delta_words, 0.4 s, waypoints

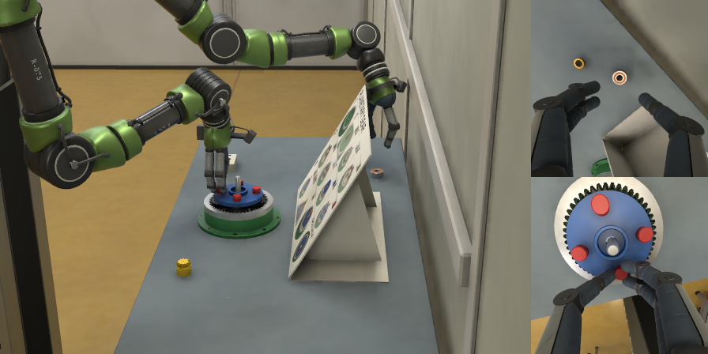R -115 767 1747, 0 99 -10, -20 -10 -98, 7, tips 0 -13 145, 12 11 146, -12 10 146. L 258 749 1973, 0 100 0, 54 0 -84, 51, tips 0 35 145, 12 -34 146, -12 -33 147. Base. Camera 852, -1 39 92, 100 2 0

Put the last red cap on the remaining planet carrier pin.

R down 1 close 1t500499500i500501500m500501500 L right 0 open 1t500500500i500500500m500500500 B500500500
